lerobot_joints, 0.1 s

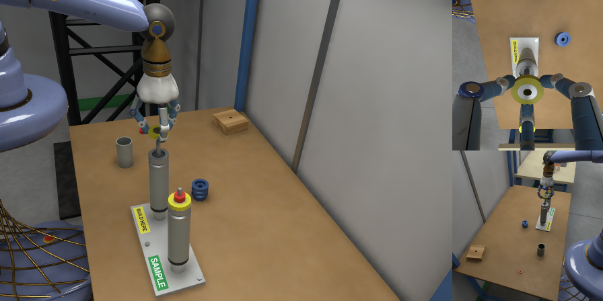R joints -92 -50 -112 90 -48 74 19, 409 -360 293, 1 0 -100, 85 -52 0, 41, tips 0 -28 146, 24 14 146, -25 14 146. Torso joints 586. Base. Camera 212 -1103 791, 37 72 -58, 91 -40 9
{"j1.pos": -92.2, "j2.pos": -50.1, "j3.pos": -111.8, "j4.pos": 89.5, "j5.pos": -47.6, "j6.pos": 73.5, "j7.pos": 18.8, "grip.pos": 29, "thumb_x.pos": 0.0, "thumb_y.pos": -28.3, "thumb_z.pos": 146.2, "index_x.pos": 24.1, "index_y.pos": 14.1, "index_z.pos": 146.2, "middle_x.pos": -25.4, "middle_y.pos": 14.4, "middle_z.pos": 146.1, "t1.pos": 586.1, "forward.pos": 0.0, "left.pos": 0.0, "turn_left.pos": 0.0}

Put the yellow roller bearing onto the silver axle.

{"j1.pos": -92.7, "j2.pos": -50.4, "j3.pos": -112.3, "j4.pos": 89.5, "j5.pos": -48.0, "j6.pos": 73.5, "j7.pos": 19.1, "grip.pos": 18, "thumb_x.pos": 0.0, "thumb_y.pos": -15.5, "thumb_z.pos": 141.4, "index_x.pos": 7.8, "index_y.pos": 4.2, "index_z.pos": 139.4, "middle_x.pos": -9.9, "middle_y.pos": 5.5, "middle_z.pos": 139.5, "t1.pos": 586.0, "forward.pos": 0.1, "left.pos": 0.2, "turn_left.pos": 0.0}
